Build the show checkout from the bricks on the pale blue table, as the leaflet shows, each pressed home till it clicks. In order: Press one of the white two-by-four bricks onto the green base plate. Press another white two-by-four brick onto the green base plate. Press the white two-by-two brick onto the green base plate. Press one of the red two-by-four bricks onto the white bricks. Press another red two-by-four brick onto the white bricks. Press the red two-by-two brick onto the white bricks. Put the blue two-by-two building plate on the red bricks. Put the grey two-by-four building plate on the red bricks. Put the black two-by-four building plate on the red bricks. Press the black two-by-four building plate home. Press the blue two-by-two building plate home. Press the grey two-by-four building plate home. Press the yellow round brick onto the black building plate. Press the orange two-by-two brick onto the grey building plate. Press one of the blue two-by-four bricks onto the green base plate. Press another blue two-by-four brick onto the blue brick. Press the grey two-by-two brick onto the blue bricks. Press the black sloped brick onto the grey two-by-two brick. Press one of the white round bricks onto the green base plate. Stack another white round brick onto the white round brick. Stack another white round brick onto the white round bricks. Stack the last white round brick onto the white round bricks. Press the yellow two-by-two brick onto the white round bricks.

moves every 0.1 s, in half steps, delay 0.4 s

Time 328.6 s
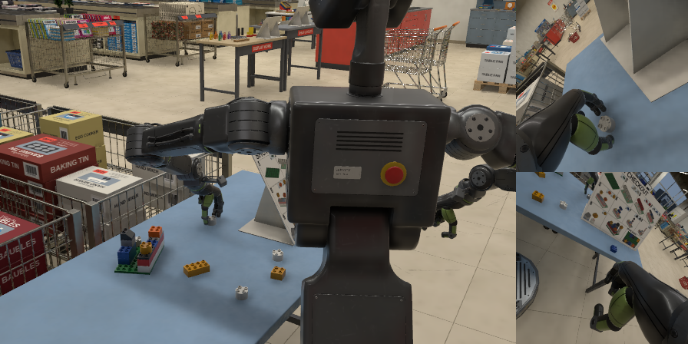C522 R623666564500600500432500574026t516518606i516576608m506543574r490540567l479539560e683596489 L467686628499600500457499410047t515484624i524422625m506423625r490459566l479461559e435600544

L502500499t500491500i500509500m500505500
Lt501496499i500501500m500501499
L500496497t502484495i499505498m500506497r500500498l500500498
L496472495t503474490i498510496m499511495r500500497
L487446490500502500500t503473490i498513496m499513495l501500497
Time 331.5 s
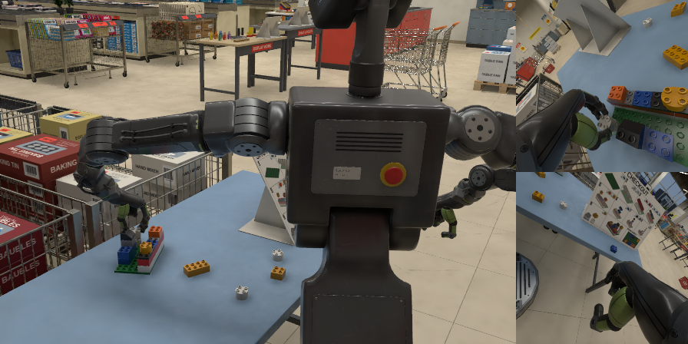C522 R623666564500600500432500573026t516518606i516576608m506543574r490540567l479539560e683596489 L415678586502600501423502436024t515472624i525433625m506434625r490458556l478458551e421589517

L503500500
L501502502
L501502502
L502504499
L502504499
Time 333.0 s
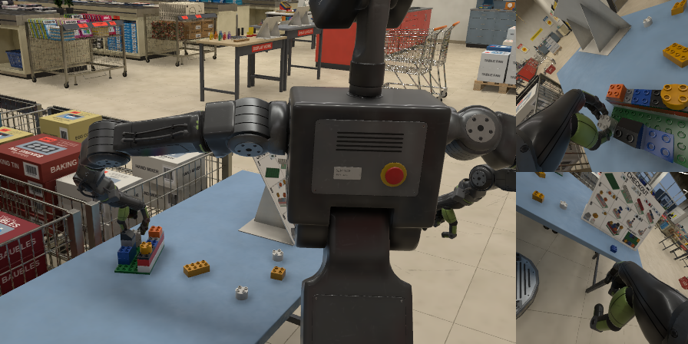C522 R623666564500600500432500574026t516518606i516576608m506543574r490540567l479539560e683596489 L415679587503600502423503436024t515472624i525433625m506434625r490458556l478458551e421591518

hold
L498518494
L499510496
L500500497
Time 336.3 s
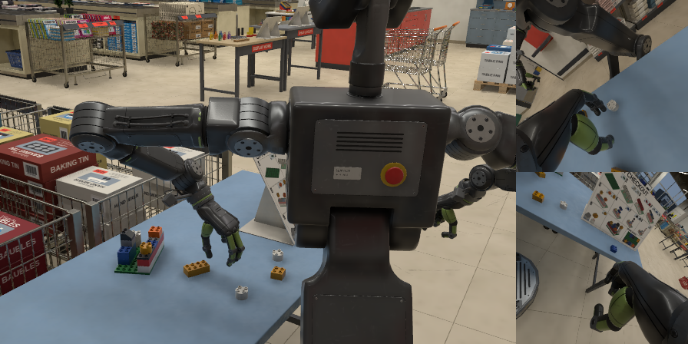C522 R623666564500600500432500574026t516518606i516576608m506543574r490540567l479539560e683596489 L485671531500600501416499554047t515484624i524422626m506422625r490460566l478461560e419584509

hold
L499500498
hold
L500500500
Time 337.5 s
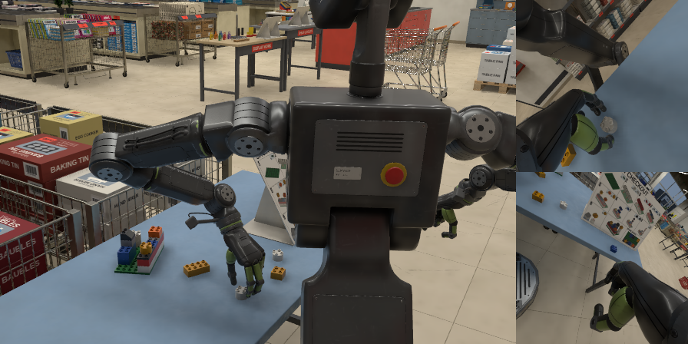C522 R623666564500600500432500574026t516518606i516576608m506543574r490540567l479539560e683596489 L495685525501600500432500573047t515484624i524422626m506422625r490460566l478461560e423599517

L500500500t500488500i500512500m500512500
L500502500
Lt500489500i500513500m500512500
L500500500t500491500
Lt501496499i499504499m500502499
L498496501t502485496i498508497m500506497r500500497l501500498
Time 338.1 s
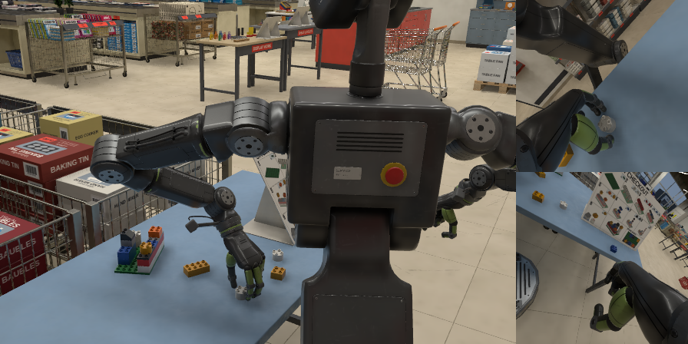C522 R623666564500600500432500573026t516518606i516576608m506543574r490540567l479539560e683596489 L494686525501600501432500573030t515476624i524431626m506431625r490460566l478461560e423599517

L498472501500496500500t503474490i498514495m499512494
L494444505500488500500t503471489i498515494m499513494r500500497l501500497
L470432523500468500500t503470489i498517494m499514494r500500497
L441434545500450500500t503471490m500514495l501500497
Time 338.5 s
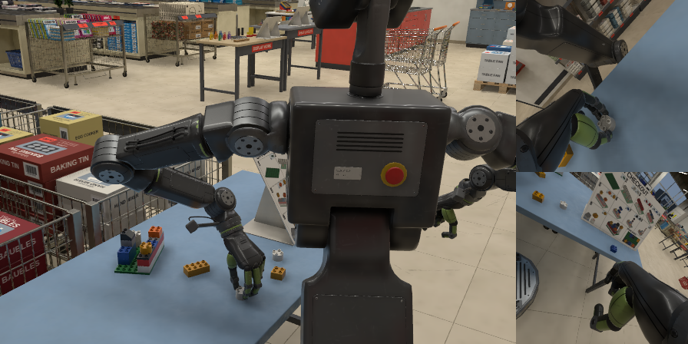C522 R623666564500600500432500573026t516518606i516576608m506543574r490540567l479539560e683596489 L494686525501600501432500573026t515475625i524434626m506434625r490460566l479461559e423599517

L418450561500442500500t503472490i497518495r500500497
L407468572500440500500r500500497l500499498
L402480579500438500500l500500498
L402484579500440500500r500499497l500499498
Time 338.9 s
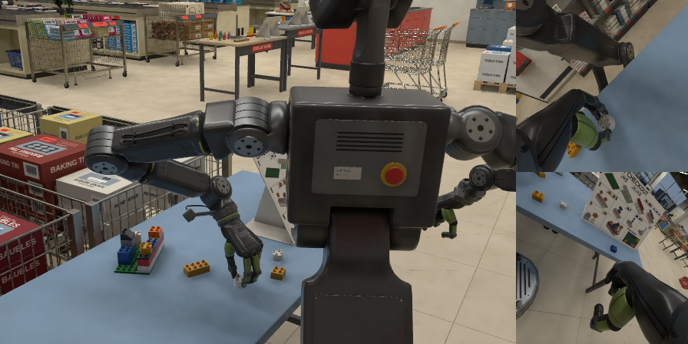C522 R623666564499600500432500573026t516518606i516576608m506543574r490540567l479539560e683596489 L490675528500600501421500561023t515473624i524434625m505436624r490460562l479461556e419585510

L402486576500440500500
L402486576501440502500
L404488575501440502500r500499499l500499499
L404488575501440502500
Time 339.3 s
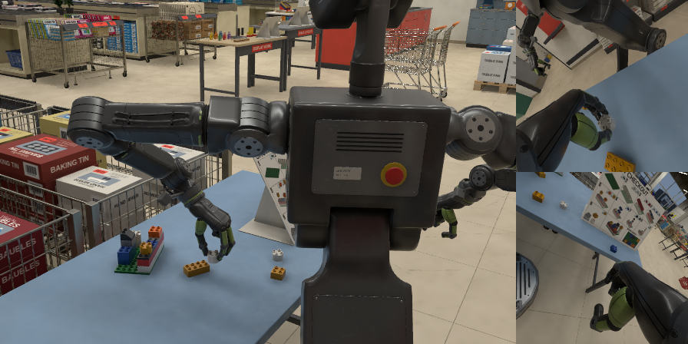C522 R623666564500600500432500574026t516518606i516576608m506543574r490540567l479539560e683596489 L468668546500600500401500516023t515473624i524434626m506436625r490460559l479460553e418572502

L402490576498440501500
L406492575498442501500t502474491i498516495m500511496r500499499l500499499
L408494577501440502500t503471489i497518494m500513495
L406496575501442502500i497518494r499499499
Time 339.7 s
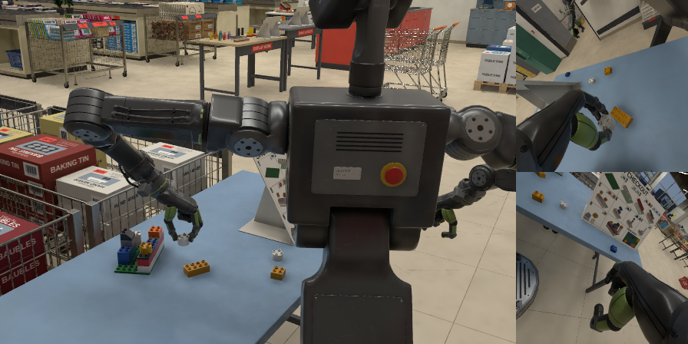C522 R623666564500600500432500574026t516518606i516576608m506543574r490540567l479539560e683596489 L447665563500600500404500471023t515473624i524434626m506436625r490458557l478459552e418570501

L414506569501446502500
L432520555501454502500
L460536531500472503500
L487542510
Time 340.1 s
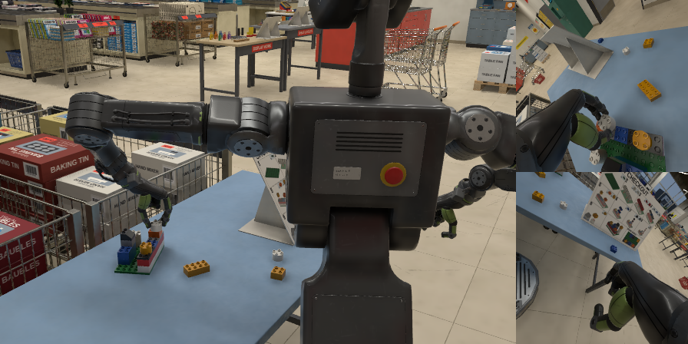C522 R623666564500600500432500574026t516518606i516576608m506543574r490540567l479539560e683596489 L428664577500600500423500436023t515473624i524434626m506436625r490458556l478458551e418575504

L502530499t502475491i497516494m500511495
L503510498501500502500t502480494i498514496m500509497
hold
Li498513496
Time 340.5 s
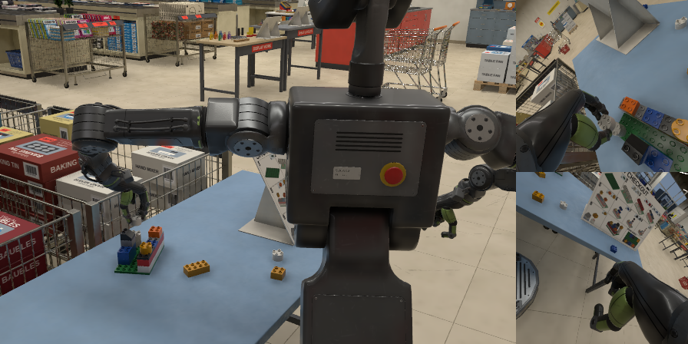C522 R623666564500600500432500574026t516518606i516576608m506543574r490540567l479539560e683596489 L415670587500600499443499418023t515473624i524434626m506436625r490457556l478458551e418582509

hold
hold
hold
L503498500
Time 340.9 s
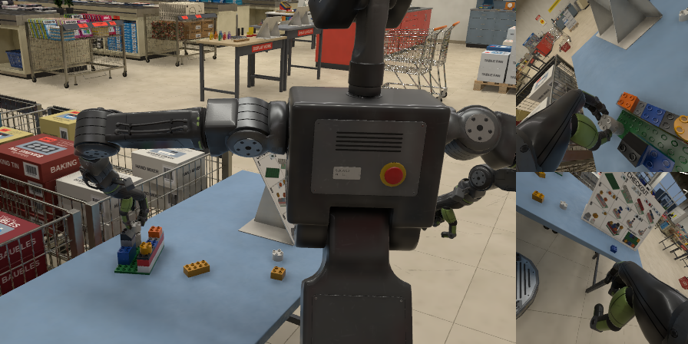C522 R623666564500600500432500573026t516518606i516576608m506543574r490540567l479539560e683596489 L415672587499600500443499418024t515474624i525434626m506436625r489457556l478458551e418582510

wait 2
L502498499
hold
L500498497500498500500
L498500497502496499500
L498500497503494500500
L499502498
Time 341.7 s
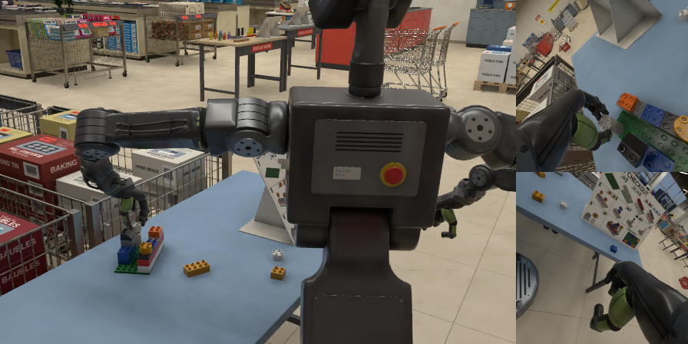C522 R623666564500600500432500574026t516518606i516576608m506543574r490540567l479539560e683596489 L416672587499600500443499418024t515474624i525434626m506436625r489457556l478458551e418582510

L502502499502500499500
hold
L501498502500500500500
hold
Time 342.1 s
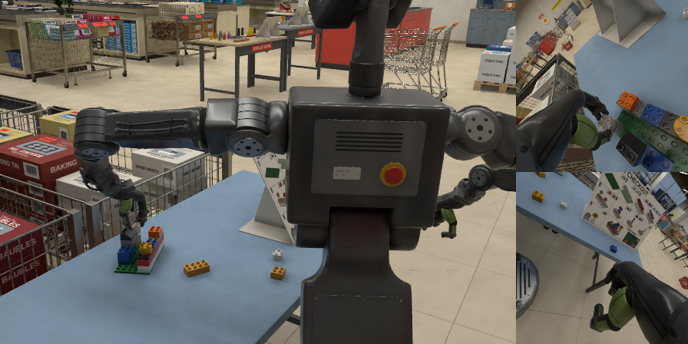C522 R623666564500600500432500574026t516518606i516576608m506543574r490540567l479539560e683596489 L415673587499600501446500416024t515474624i525434626m506436625r489457556l478458551e418582509

L502496499
hold
Lt503479494
hold
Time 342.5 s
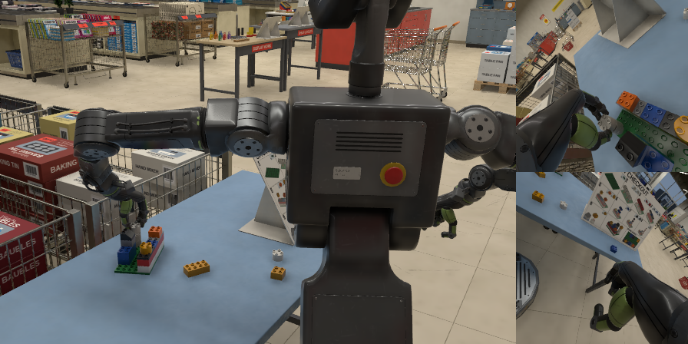C522 R623666564500600500432500574026t516518606i516576608m506543574r490540567l479539560e683596489 L415673587500600501445501416024t515474624i525434626m506436625r489457556l478458551e418582509

hold
L500500500
L500502500
L502504499
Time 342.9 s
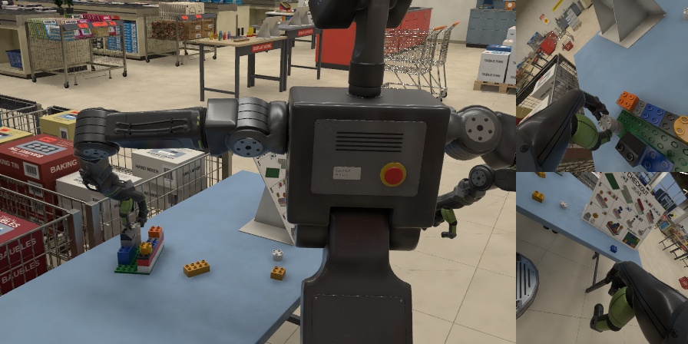C522 R623666564500600500432500574026t516518606i516576608m506543574r490540567l479539560e683596489 L415673587500600501445501416024t515474624i525434626m506436625r489457556l478458551e418582509

L502504499
L502506499
L502506499t503477493i497514496
Lt504474491i497515495m500510496
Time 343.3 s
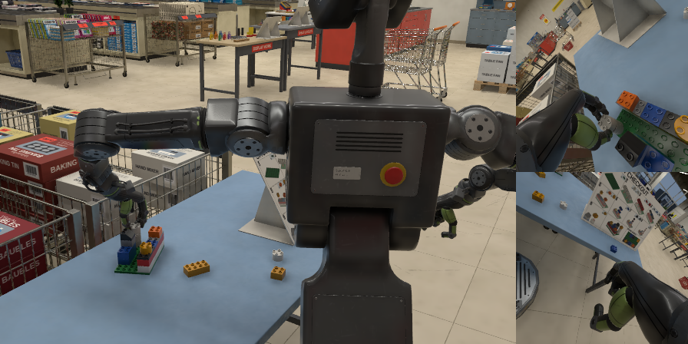C522 R623666564500600500432500574026t516518606i516576608m506543574r490540567l479539560e683596489 L415674587500600501445501416024t515474624i525434626m506436625r489457556l478458551e419583509

L502506499500500500500t504471490i496517494m500511495
Lt504470489m499512495
hold
L500506497
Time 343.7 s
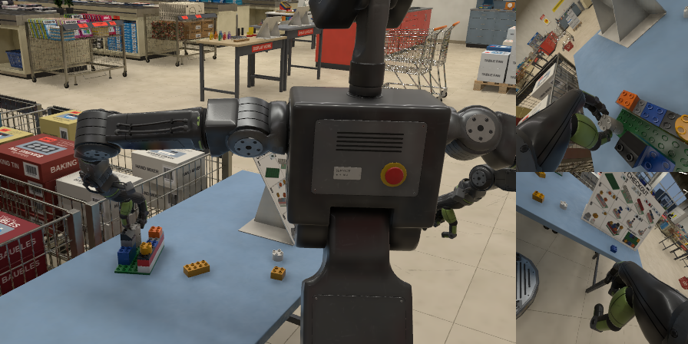C522 R623666564500600500432500573026t516518606i516576608m506543574r490540567l479539560e683596489 L415674587500600502445501416023t515474624i524435626m507436625r489457556l478458551e419583510

L500512497
L499518496
L501520494
L499520493
hold
L499518496t504471490i498517495m500513495
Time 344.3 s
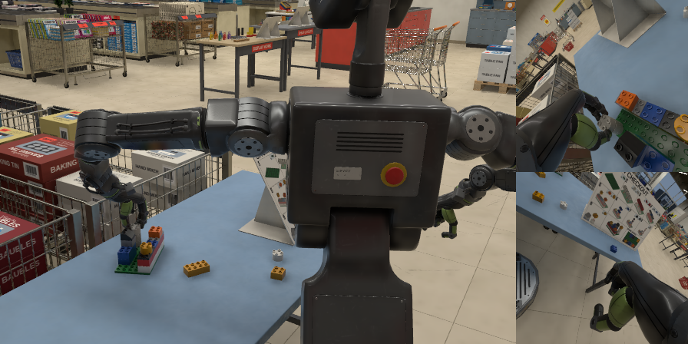C522 R623666564500600500432500574026t516518606i516576608m506543574r490540567l479539560e683596489 L415675587500600502445501416023t514473624i523434626m505436625r489457556l478458551e419584510

L500510497
L500500500
L500500500
hold
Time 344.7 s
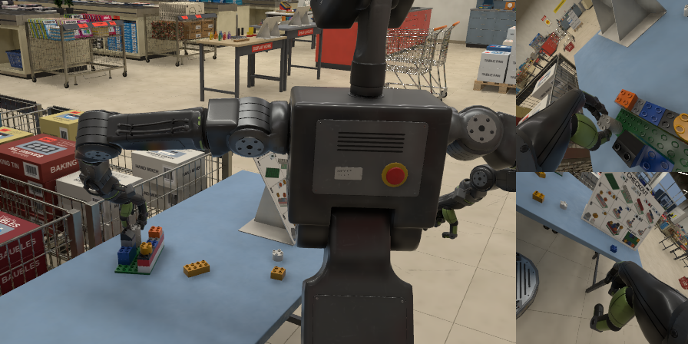C522 R623666564499600500432500574026t516518606i516576608m506543574r490540567l479539560e683596489 L415675586500600502446502416023t514473624i523434626m505436625r489457556l478458551e419584510

hold
L502498499t503478493i498513496m500510496
L500494500t501492498i499504499m500504499
L500492500t500501500i500499500m500499500
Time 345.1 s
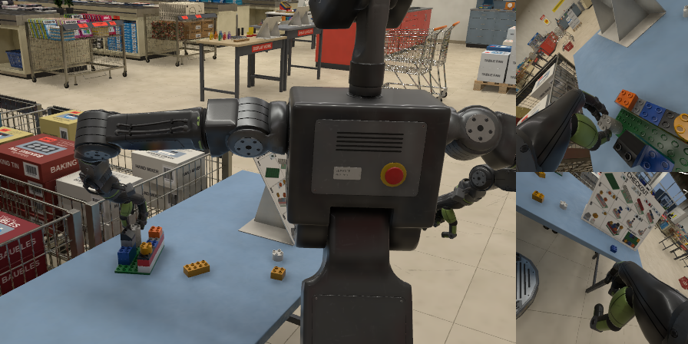C522 R623666564500600500432500574026t516518606i516576608m506543574r490540567l479539560e683596489 L415675586500600502445501416023t514473624i524434626m505436625r489457556l478458551e419583510

L500486500t500503500i500497500m500497500
L503464500t500504500i500495500m500495500
L513444497t500511500i500488499m500487500r500500503l500502504
L551452491t500509500i500490499m501489500r500501504l500501503
L593474486500502500500t501505500i500495500r500502507l501502506
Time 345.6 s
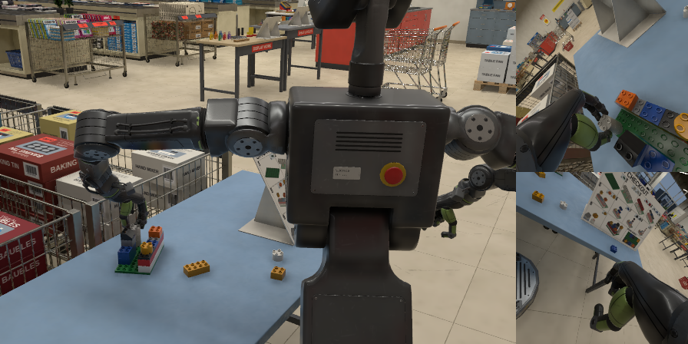C522 R623666564500600500432500573026t516518606i516576608m506543574r490540567l479539560e683596489 L415674587500600501445501416028t514476624i524432626m505434625r489457556l478458551e418582509

L616494483r500501504l501500503
L619504484500502500500r500499503l500500503
L615508485500504500500t500499500r500500502l500500502
L610510486
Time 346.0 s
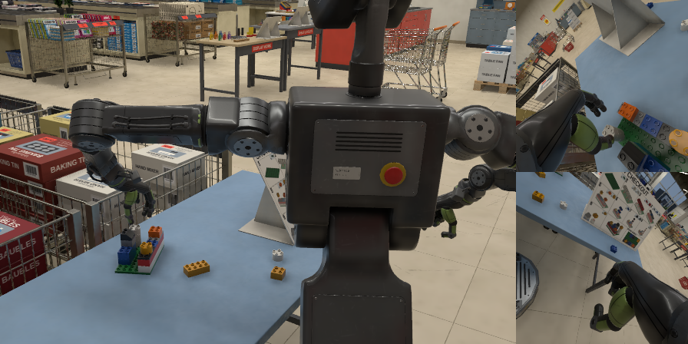C522 R623666564500600500432500573026t516518606i516576608m506543574r490540567l479539560e683596489 L425666585499600501445501417048t514485624i524421625m506423625r490459560l478460555e418575505

L603510486499502498500
L599510487r500500501l501500501
L597510488r500500501
L603512486500502500500
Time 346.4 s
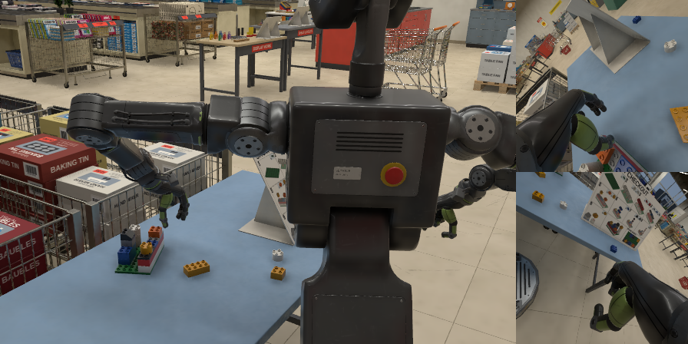C522 R623666564500600500432500574026t516518606i516576608m506543574r490540567l479539560e683596489 L450667582499600501443500418047t515484624i524422626m506422625r490459564l478460558e418574504

L607512485r500501501l500501501e507546532
L612514484500502500500e514560537
L613512489e519570541
L615518482498502501500e529588541
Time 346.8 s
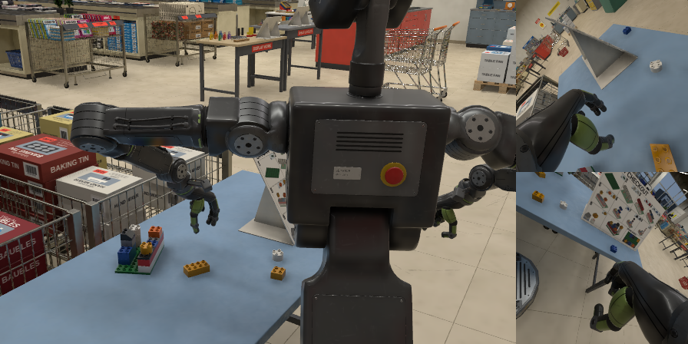C522 R623666564500600500432500574026t516518606i516576608m506543574r490540567l479539560e683596489 L471670579499600501442500419047t515484624i524422626m506422625r490459565l479460559e418581508

L614514487e537590545
L607518485500502500500
L593518486
L569522487
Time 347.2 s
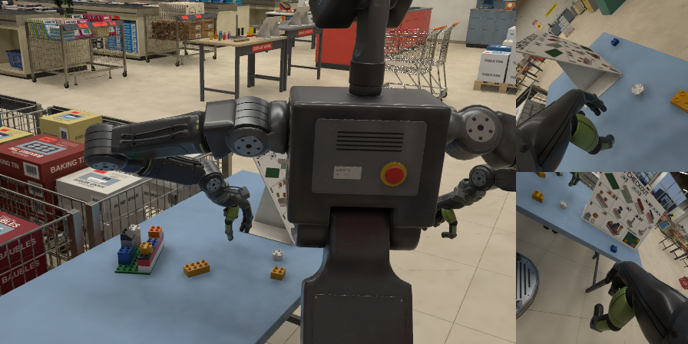C522 R623666564500600500432500574026t516518606i516576608m506543574r490540567l479539560e683596489 L496673576499600500441500419047t515484624i524422626m506422625r490460566l478461560e422596517

L542522493
L519514495
hold
hold
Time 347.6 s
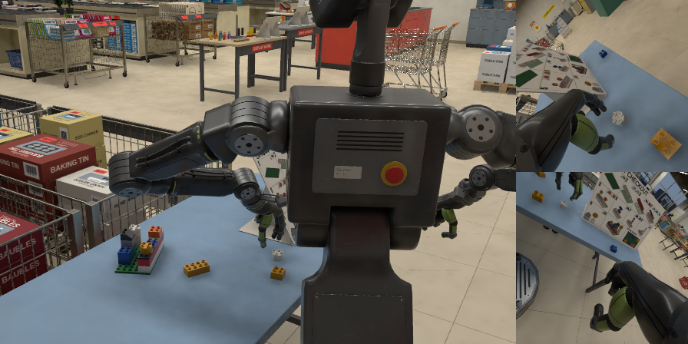C522 R623666564500600500432500574026t516518606i516576608m506543574r490540567l479539560e683596489 L516678574499600500440499420047t515484624i524422626m506422625r490460566l478461560e432613524

hold
hold
L497498500
L494498499
hold
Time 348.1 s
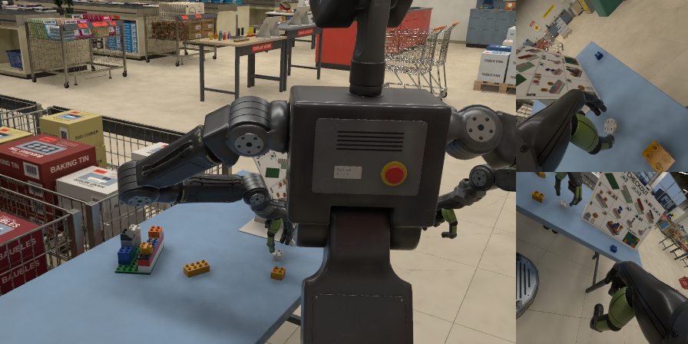C522 R623666564499600500432500574026t516518606i516576608m506543574r490540567l479539560e683596489 L518680573499600500440499420047t515484624i524422626m506422625r490460566l478461560e434616524

hold
L500502500
L502512499500502500500
L503520498
L502526499499502498500
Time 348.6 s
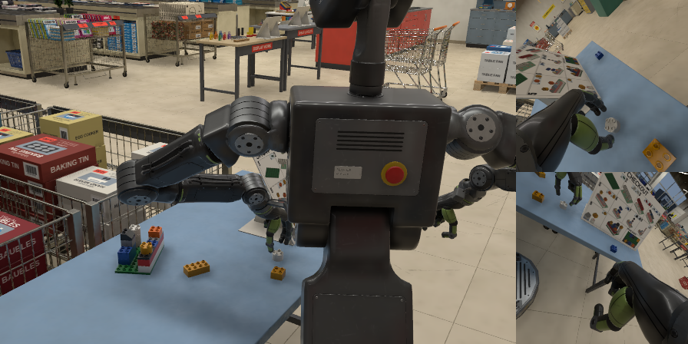C522 R623666564499600500432500574026t516518606i516576608m506543574r490540567l479539560e683596489 L518680573499600500440499420047t515484624i524422626m506422625r490460566l478461560e433616524

L500526497
L500516497
hold
hold
